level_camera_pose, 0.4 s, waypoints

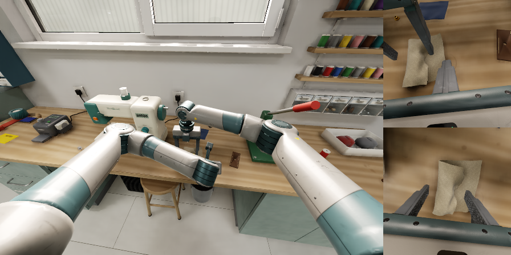R -22 545 490, 0 100 0, 100 0 -9, 90. L 61 552 432, 6 71 70, 100 -1 -8, 0. Base. Camera 588, 0 61 79, 100 0 0
R494636372500600500600500491090 L515638358506571570600499492000 B500500500

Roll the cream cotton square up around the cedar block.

R493641373500600500600500491088 L513641365502563578599507492000
